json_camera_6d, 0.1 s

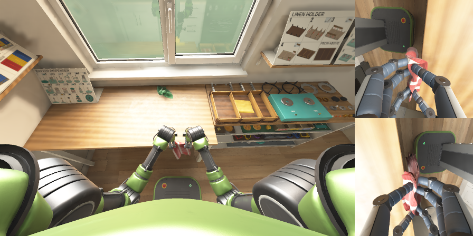R 65 187 841, -13 68 72, 6 73 -68, 5, tips 0 -9 143, 12 16 145, -12 10 147. L -27 186 842, 13 68 72, 3 -73 68, 1, tips 0 3 144, 12 -20 145, -12 -10 148. Base. Head 0 58. Camera 1651, 0 -53 -85
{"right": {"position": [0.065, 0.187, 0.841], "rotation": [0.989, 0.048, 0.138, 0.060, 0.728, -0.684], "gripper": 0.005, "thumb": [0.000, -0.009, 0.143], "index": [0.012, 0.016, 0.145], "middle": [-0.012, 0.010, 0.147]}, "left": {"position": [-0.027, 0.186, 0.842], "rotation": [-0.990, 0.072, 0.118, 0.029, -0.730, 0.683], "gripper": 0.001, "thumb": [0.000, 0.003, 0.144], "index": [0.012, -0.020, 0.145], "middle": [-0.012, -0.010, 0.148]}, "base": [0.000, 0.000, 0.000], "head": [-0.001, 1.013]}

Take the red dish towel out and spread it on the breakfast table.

{"right": {"position": [0.065, 0.166, 0.864], "rotation": [0.989, 0.048, 0.138, 0.060, 0.730, -0.681], "gripper": 0.000, "thumb": [0.000, -0.003, 0.141], "index": [0.012, 0.013, 0.144], "middle": [-0.012, 0.002, 0.143]}, "left": {"position": [-0.028, 0.165, 0.866], "rotation": [-0.990, 0.071, 0.118, 0.029, -0.733, 0.679], "gripper": 0.000, "thumb": [0.000, -0.005, 0.141], "index": [0.012, -0.019, 0.145], "middle": [-0.012, 0.004, 0.142]}, "base": [0.000, 0.000, 0.000], "head": [-0.001, 1.013]}
